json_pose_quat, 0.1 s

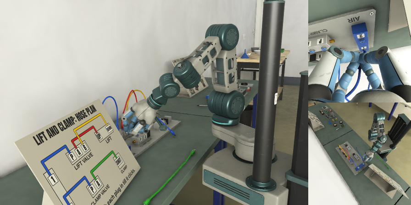R 447 284 114, 62 26 -74, 38 72 58, 5, tips 0 -10 153, 7 0 151, 0 14 155, -14 0 154. Base. Camera -464 916 521, 74 -62 -26, -65 -76 -3
{"arm": {"position": [0.447, 0.284, 0.114], "rotation": [0.271, 0.288, 0.887, 0.237], "gripper": 0.005, "thumb": [0.000, -0.010, 0.153], "index": [0.007, 0.000, 0.151], "middle": [0.000, 0.014, 0.155], "ring": [-0.014, 0.000, 0.154]}, "base": [0.000, 0.000, 0.000]}

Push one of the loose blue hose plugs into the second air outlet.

{"arm": {"position": [0.459, 0.295, 0.107], "rotation": [0.339, 0.233, 0.882, 0.231], "gripper": 0.000, "thumb": [0.000, 0.005, 0.143], "index": [-0.014, 0.000, 0.135], "middle": [0.000, -0.016, 0.133], "ring": [0.015, 0.000, 0.133]}}
